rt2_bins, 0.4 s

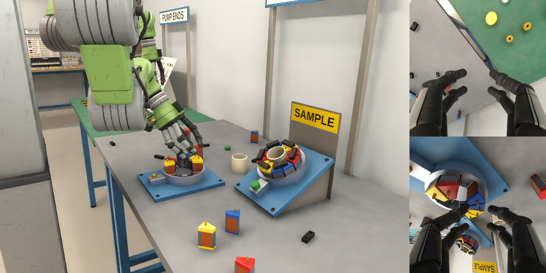R 298 -53 962, 41 -43 -81, 72 70 0, 37, tips 18 -27 147, 18 26 147, -18 25 146, -18 -25 147. L 387 459 1079, 11 -9 -99, 64 77 0, 40, tips 18 28 147, 18 -28 147, -18 -28 146, -18 28 147. Base. Camera -62 -785 1263, 46 83 -31, 88 -48 -1

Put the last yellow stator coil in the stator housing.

0 149 99 175 137 135 106 174 128 127 127 128 130 128 128 130 128 128 126 128 128 128 128 128 128 128 174 128 128 128 128 128 128 128 128 128 128 128 128 128 128 128
